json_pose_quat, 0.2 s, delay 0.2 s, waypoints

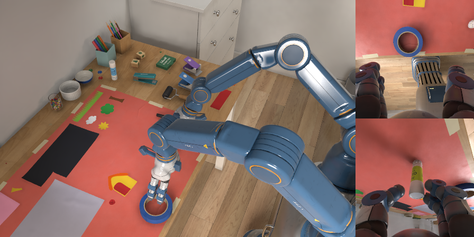R 607 -63 854, 31 27 -91, -69 73 -2, 33, tips 0 -29 116, 15 26 117, -15 27 117. L 526 164 929, 0 0 -100, 0 -100 0, 115, tips 0 72 116, 15 -71 117, -15 -71 117. Camera 251 677 1821, 29 -62 -73, -90 -43 1
{"right": {"position": [0.607, -0.063, 0.854], "rotation": [0.200, -0.363, 0.907, 0.070], "gripper": 0.033, "thumb": [0.000, -0.029, 0.116], "index": [0.015, 0.026, 0.117], "middle": [-0.015, 0.027, 0.117]}, "left": {"position": [0.526, 0.164, 0.929], "rotation": [0.000, 1.000, 0.000, 0.000], "gripper": 0.115, "thumb": [0.000, 0.072, 0.116], "index": [0.015, -0.071, 0.117], "middle": [-0.015, -0.071, 0.117]}}

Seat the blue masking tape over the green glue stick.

{"right": {"position": [0.608, -0.063, 0.863], "rotation": [0.193, -0.364, 0.909, 0.069], "gripper": 0.041, "thumb": [0.000, -0.035, 0.116], "index": [0.015, 0.034, 0.117], "middle": [-0.015, 0.033, 0.117]}, "left": {"position": [0.527, 0.165, 0.926], "rotation": [0.000, 1.000, 0.000, 0.013]}}
